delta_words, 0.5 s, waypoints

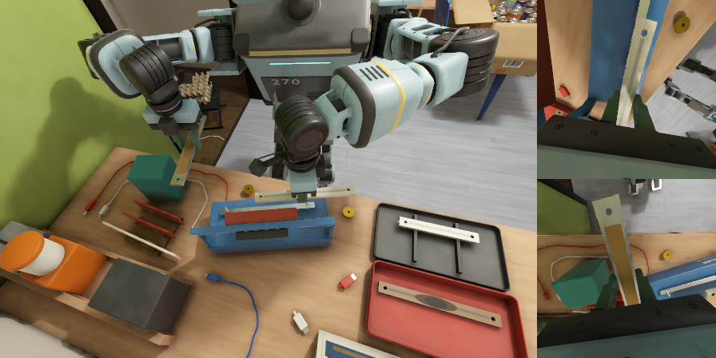R -252 452 427, 0 100 0, 100 0 -9, 31. L 19 496 293, 0 100 0, -2 0 100, 23. Camera 624, -9 82 56, 99 11 0

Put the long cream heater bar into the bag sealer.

R right 0 close 11 L left 82 down 13 near 3 tipaway 0 close 11
